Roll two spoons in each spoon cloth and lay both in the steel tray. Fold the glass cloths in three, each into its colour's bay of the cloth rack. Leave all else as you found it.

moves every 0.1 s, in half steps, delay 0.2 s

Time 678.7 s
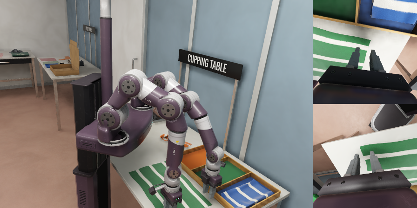C521 R522710453500600500449500586031e513584455 L572710483500600501551500414032e538600512

R499530504 L501532504
R498530502 L498530502
R498522500 L500524502
R498516500 L500518502
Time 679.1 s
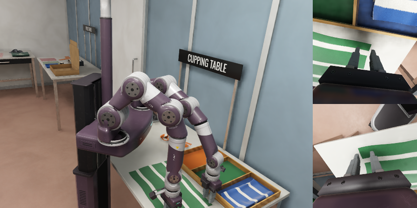C521 R522718453500600500449500586031e514592456 L573719483500600501551500414032e539607512

R498514500 L500512502
R498512500 L498510502
R498508500 L498508502
R498508502 L498508502
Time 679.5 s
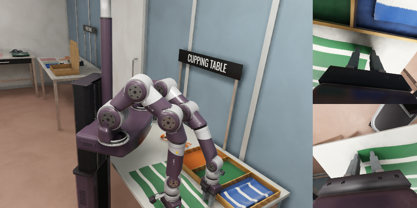C521 R522722453500600500449500586031e514595455 L573722483500600500551500414032e539611512

R498506502 L498504502500500500497
L498506502
R500504500
hold
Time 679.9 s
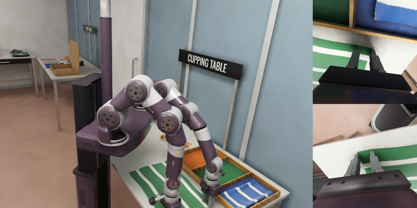C521 R522723453500600500449500586031e513596456 L573723483500600500551500414029e539612512

hold
hold
hold
R500504502500500500494 L498506502500500500497
hold
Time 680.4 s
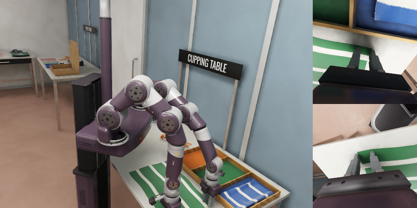C521 R522723453500600500449500586032e514596455 L573723483500600500551500414029e539612512

hold
hold
R498504500500500500496 L498506502500500500496
hold
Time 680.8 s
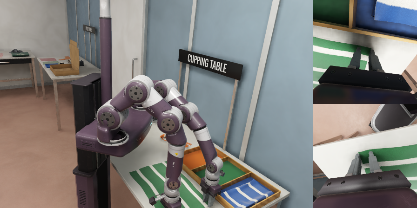C521 R522723453500600500449500586026e514596456 L573723483500600500551500414026e539612512

hold
hold
R498504500500500500496 L498506502500500500496
hold
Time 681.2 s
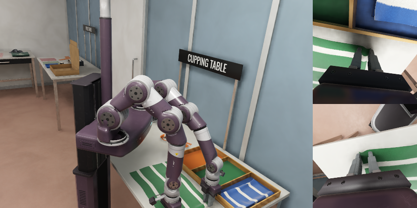C521 R522723453500600500449500586019e514596455 L573723483500600500551500414019e539612512

L497506503
hold
R498504500500500500495 L497506503500500500495
hold
hold
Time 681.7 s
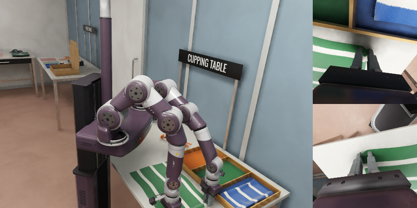C521 R522723453500600500449500586015e514596455 L573723483500600500551500414014e539612512

hold
R498504500500500500496 L498506502500502500496
hold
L497506503500500500500
hold
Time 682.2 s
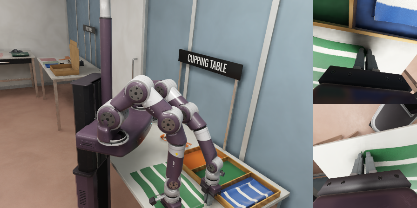C521 R523723453500600500449500586011e514596455 L573723483500600500550500414011e539612512

R498504500500500500497 L498506502500500500497
L497506503500500500506
hold
hold
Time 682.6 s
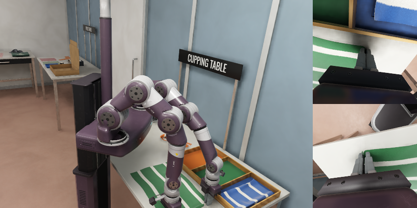C521 R523723453500600500449500586008e514596455 L573723483500600500551500414007e539612512

R496504501500500500497 L498506502500500500497
hold
R496504501500500500504 L497506503500500500505
hold
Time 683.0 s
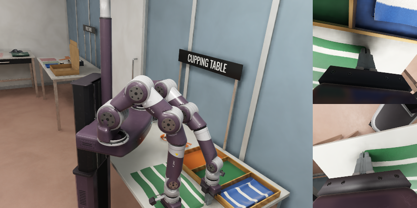C521 R523723453501600500450500586002e514596455 L573723483500600500551500414002e539612512

R496504501498500502495 L498506502500500500495
hold
hold
hold
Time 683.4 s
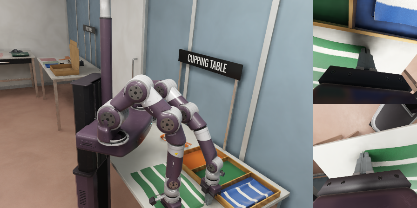C521 R523723453500600500450500586002e513597456 L573723483500600500551500414002e539612512

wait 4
R497498503 L497500503
R497492503 L497492503
R496482501 L497482503
R494472501 L497472503
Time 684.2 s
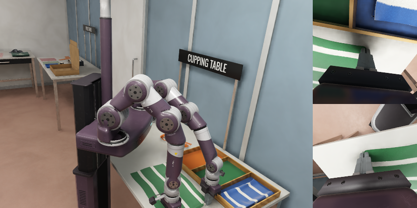C521 R523722453500600500450500586002e512596456 L573722483500600500551500414002e539611512

R497466503500500500500 L497464503
R497460503 L498460502
R500454502 L501454504
R502448502 L501446506500500500500
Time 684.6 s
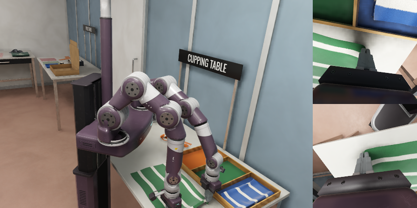C521 R522715454500600500449500586002e512588456 L573715484500600500551500414002e539604512

R501440504 L503438505500500498500
R499434506 L503432503
R499432506 L501430504500500498500
R499432506 L501428506
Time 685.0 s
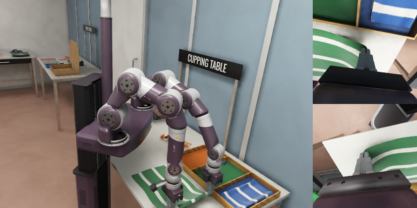C521 R523702454501600500450501586002e511575457 L573702484501600499551498414002e538591513

R499432504 L501428506500500498500
R501434504 L501430506
R503434503 L503430505500500500500
R505432505 L503430505498500498500
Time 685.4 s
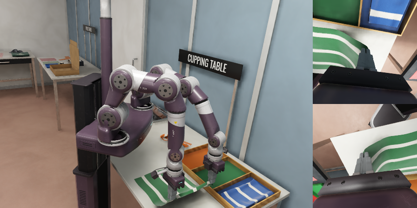C521 R523687455501600500449501586002e507561459 L574687485503600498551497414002e536578516

R503432505 L504432507
R501432506500500500500 L506432507500500498500
R503432505500500498500 L508432507497500497500
R503434505500500498500 L508430507497500495500
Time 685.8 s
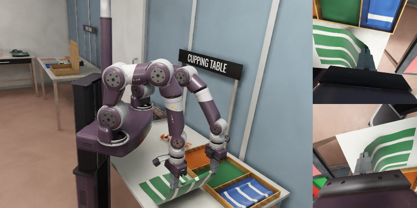C521 R524672456501600500450501586002e499549461 L575672486505600496551495414002e533566519

R504434507500500498500 L508430507497500495500
R506432509499500496500 L507430505497500495500
R506432507499500496500 L507428505497500495500
R506432507500500498500 L505428505497500495500
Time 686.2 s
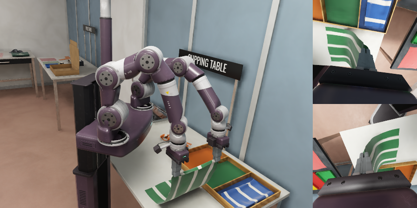C521 R526657457505600499449503586002e489539464 L576657487509599493550490414002e529556524

R508430507500500498500 L507430505497500495500
R509428504499500496500 L509432504497500495500
R509430504499500496500 L510430506497500495500
R507430505499500496500 L510430508497500495500
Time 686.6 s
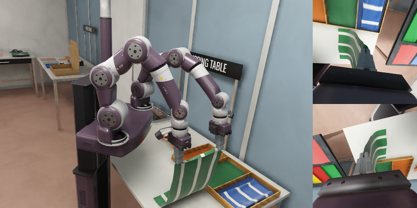C521 R527642458508600499450505586002e478532466 L578642487513599490550485415002e524548528

R510430508499500496500 L511430512496500493500
R513432512501500494500 L514430515496500493500
R520438518500500492500 L521434520496500491500
R526444527500500492500 L528438525495500489500
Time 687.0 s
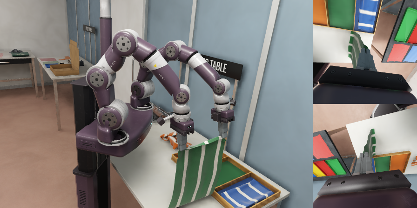C521 R530627460512599499450507586002e468528467 L581627490518598487549480415002e520541533

R529446530500500492500 L531444530495500489500
R530450532502500491500 L530452534497500488500
R530470545505500493500 L528468545500498492500
R531488557505500495500 L529486557503498493500
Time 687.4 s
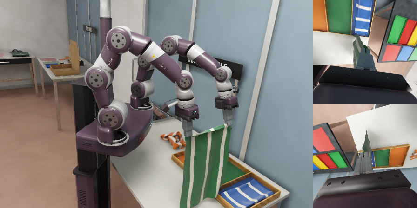C521 R537615466518598499450510586002e465526468 L587615496525595484547474416002e517536539

R534496562505500495500 L530496563505500495500
R532498563505498495500 L530498563505500495500
R530500563505498497500 L530498563505498495500
R530502563505500497500 L528496563505498495500
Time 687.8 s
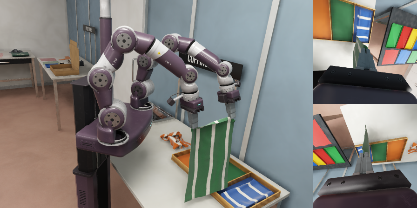C521 R545613480522598503450509586002e470526470 L595613511529595487546474415002e518535544

R528502563505500497500 L528496563505498495500
R529500565505498497500 L528498563505498495500
R529498565507498496500 L530498561505498495500
R528500563507500496500 L529498559505498495500
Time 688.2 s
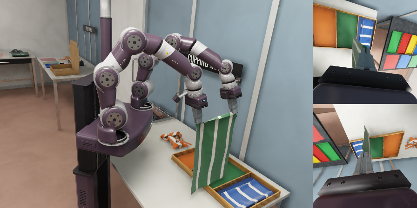C521 R552614495523597506450507586002e477528474 L602613525532594490547475415002e520536548

R526500562505500495500 L528498561505498495500
R524500562505500495500 L526500564505500495500
R522500565507498496500 L524498564507500494500
R521500565 L524498564507498494500
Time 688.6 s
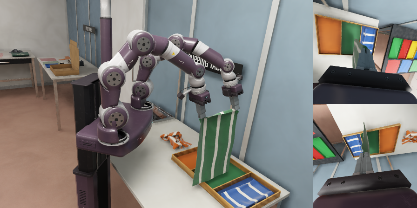C521 R557613507526596509450505587002e483530479 L607613537535594493546477415002e523537552

R520498561505500497500 L522498561505498495500
R519498557505500497500 L521498557505498495500
R515500550506500499500 L519496551505498497500
R514502544506500499500 L516496546505498497500
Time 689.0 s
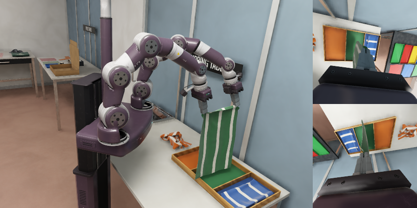C521 R562613521527595513450503586002e489533484 L613613551537593497547478414002e525538557

R515500542 L513498540505500495500
R514500538503498497500 L512498534505500495500
R509500531 L509498531
R508500525504500499500 L508498527503498497500
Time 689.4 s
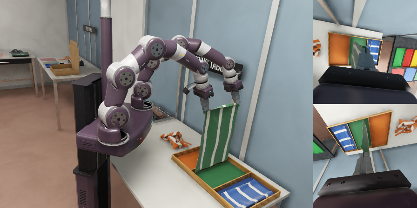C521 R566613530528595516449501586002e493535489 L616613560539592500546480414002e527539560

R507500521 L507498521
R506498517 L506498517
R503500512502500498500 L503498514502500500500
R502500508 L502498510
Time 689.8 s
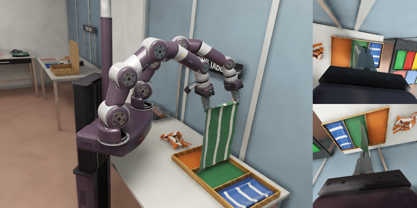C521 R568613536529594517449500586002e495537491 L618613566540592502547481414002e529540562

R499500504 L499498504502500498500
hold
hold
hold
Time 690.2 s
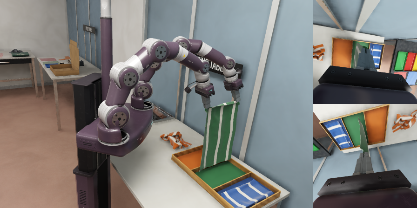C521 R569614537530594518449500586002e496538492 L619614567540591502547481414002e529540562

hold
hold
hold
hold
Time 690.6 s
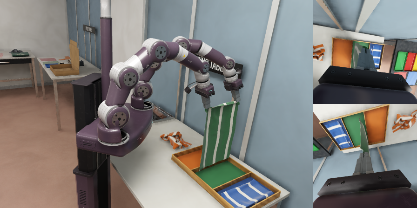C521 R569614537530594518449500586002e496538492 L619614567540591502547482414002e529540562

hold
hold
hold
hold
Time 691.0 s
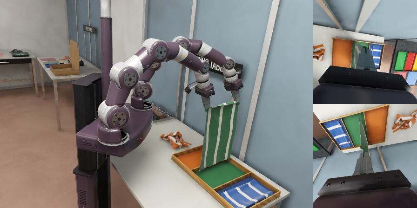C521 R569614537530594518449500586002e496538492 L619614567540591502547481414002e529540562

hold
hold
hold
hold
hold
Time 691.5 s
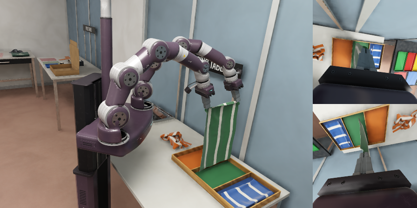C521 R569614537530594518449500586002e496538492 L619614567540591502547481414002e529540562

hold
R497500497 L498502498
R497506497 L498506500
R497514497498500502500 L498514500500500500500
R497520497499500504500 L500520498500500502500
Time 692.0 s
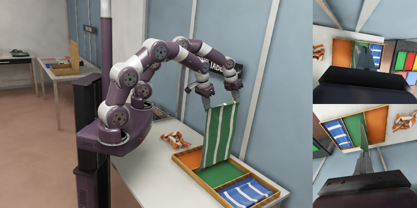C521 R569614537530594518449500586002e496538492 L619614567540591502547481414002e529540562

R497522497499500504500 L500522498
R497522497497500503500 L498522498500500502500
R496522499497500503500 L495520497
R496522499499500504500 L497520497500500500500
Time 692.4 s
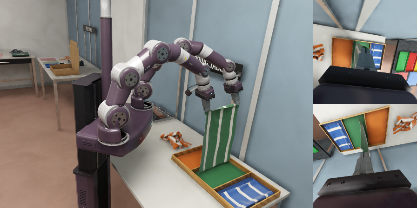C521 R569620537527595516449500586002e498540493 L619620567538592502547482414002e532542562

R498520498499500504500 L498520498
R497520497498500502500 L499518496500500502500
R500514492498500502500 L502512491
R503504487 L503504485
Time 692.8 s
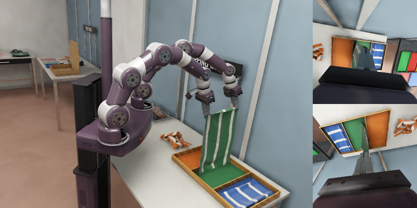C521 R569624537524596515449499586002e501543495 L619624567538593502547483414002e533544562

R505500485498500500500 L503502485498500498500
R504502483 L505502485
R504502483 L505500485
R505500485 L507500484
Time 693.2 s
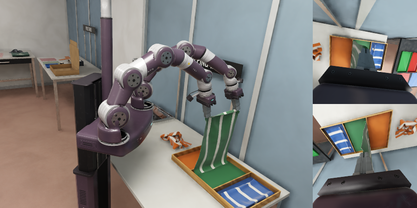C521 R571626534523596514449500586002e502543494 L620626565537593501548482414002e535546561

R503500485498500498500 L507502484
R503500485 L507502484
R505500485 L505500485498502498500
R505502485 L505502485
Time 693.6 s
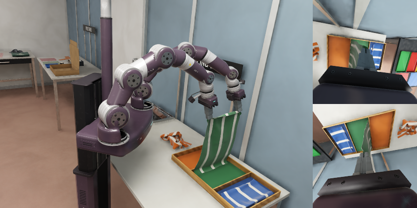C521 R572627531524596513449501586002e503543493 L622627561537593501548482414002e537547560

R505502485498502500500 L507502486
R505502485 L507500486
R505502485 L505500485
R502502483 L503500485498500500500
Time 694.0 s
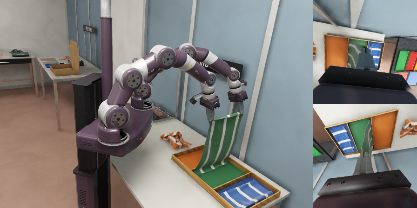C521 R574628528524596512450502587002e504544492 L624628558537593500547481414002e538548559

R502504483498500500500 L505504487
R503510485 L505510487
R505514487498500500500 L505514487500500498500
R505512487498500502500 L507512486
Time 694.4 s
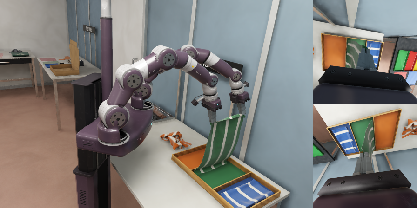C521 R576629525523597511450502586002e505545491 L626629555537593499547481414002e540550558

R505512485 L505512485
R504512483498500500500 L503512485
R504514483498500500500 L505512487498500498500
R503514485 L505512487
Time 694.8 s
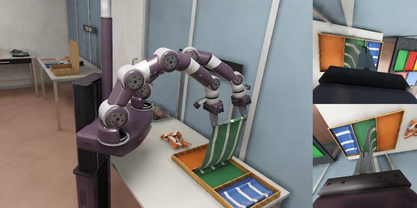C521 R578632522522597510450502586002e508547491 L628633552537593499547480414002e542553556

R505514487498500502500 L505514487
R505512485 L505512487
R503510487498500500500 L503510487
R500508490 L502506489
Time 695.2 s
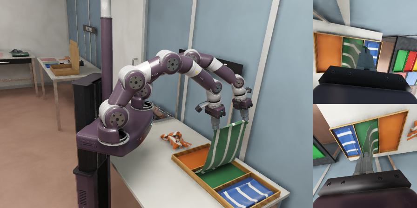C521 R580636519521597509450503586002e510549490 L630636550537593498547479414002e544556555

L499502494
hold
hold
R498498498
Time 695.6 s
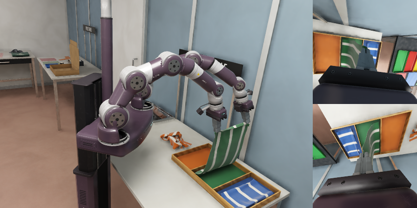C521 R581638518521597508450503586002e511550490 L630638548537593498547479414002e545556554

hold
hold
hold
hold
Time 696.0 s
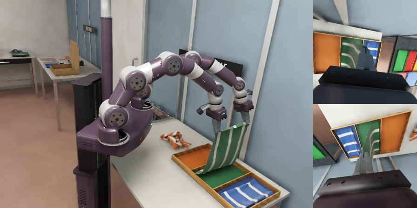C521 R581638518521597508450503586002e511550490 L630638548537593498547479414002e545556554

hold
hold
hold
hold
hold
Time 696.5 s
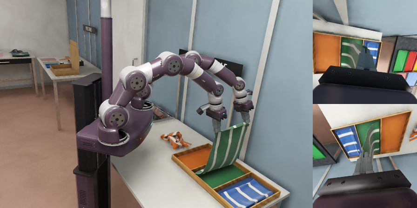C521 R581638518521597508450503586002e511550490 L630638548537593498547479414002e545556555

R496494499 L498494498
R494488501 L496488501
R493480506 L495478503
R490472508502500498500 L491470506
R490468510 L490468508
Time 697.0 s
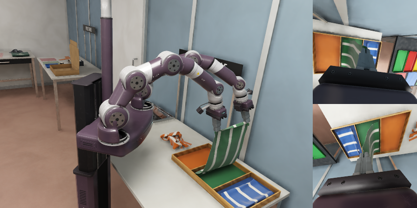C521 R580636518521597508450503586002e510549490 L630636549537593498547479414002e544555555

R490468508502500498500 L490470508
R492468508502500498500 L492468508
R492472508502500498500 L492470508
R488476513503500497500 L490472512502500500500
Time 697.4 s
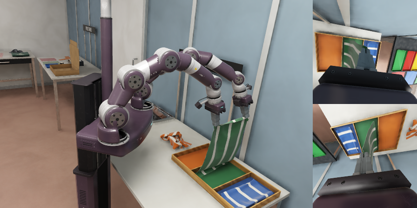C521 R579629521523597510450503586002e507545490 L628629551538593498547479414002e542551556

R485480518503500497500 L490476519
R486480520 L488480519502500498500
R487480517502500500500 L486480520
R487480515503500497500 L486478520
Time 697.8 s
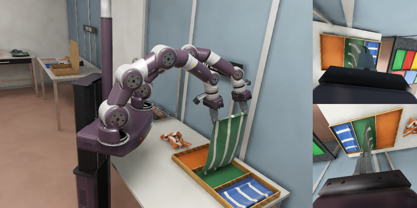C521 R577624525525596511450503586002e504543490 L627624555538592499547479414002e539548558

R485480516503500497500 L485480518502500500500
R483484518 L485486518504500499500
R484492520502500500500 L483492518
R484496520 L484496520502498500500
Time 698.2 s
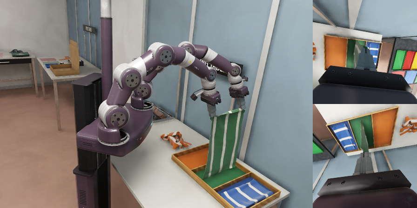C521 R574621529526596513450502586002e501541491 L624621559539592500546480414002e535545559

R484496520502500500500 L484496522
R484496520 L484496522502500500500
R484496520502498502500 L486494520
R483496518504498501500 L486496520502500500500
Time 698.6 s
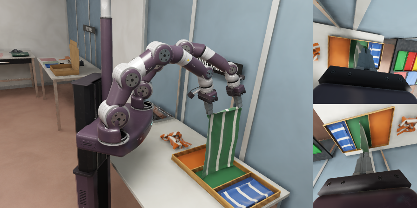C521 R571620534527595514450501587002e499541493 L621620564539592501547481414002e533543561

R485496518 L488496519504500499500
R487496515 L489496515
R488496509 L490496510
R491498506 L492498508
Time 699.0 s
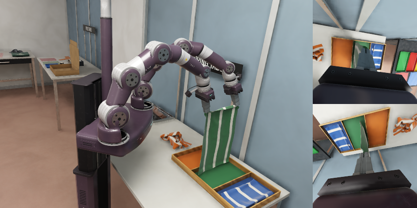C521 R569620538526595516449499586002e498540494 L619620568539592502547482413002e531542563

R491498506502500500500 L492498508
R493498506 L493496508502498500500
R495498503
L496498501
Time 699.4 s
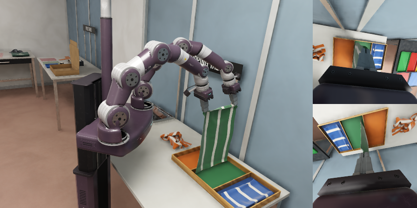C521 R567620540526595517449499586002e498540495 L617620570539592503548483414002e530541563

R496498501
L496498501
R496498499
hold
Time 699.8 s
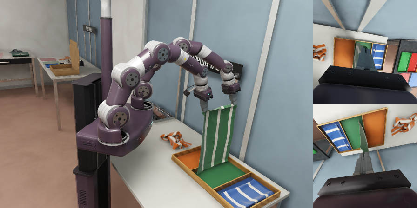C521 R567620540526595517449499586002e498540495 L617620571539592503548483414002e530541563

hold
hold
hold
R495498495 L497496497
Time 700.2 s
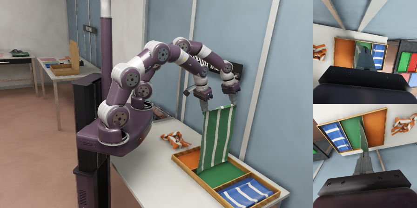C521 R567620540526595517449499586002e498540495 L617620571539592503548483414002e530541563

L497496495
hold
R495498497
hold
